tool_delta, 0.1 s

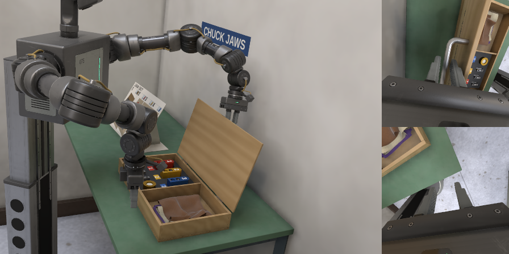R -104 678 1083, 2 100 5, 18 4 -98, 40. L 235 566 1552, -5 96 -27, -91 -16 -38, 21. Base. Camera 880, 4 35 93, 99 -12 0

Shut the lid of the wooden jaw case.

R500500500 L500500500500500500497 B500500500
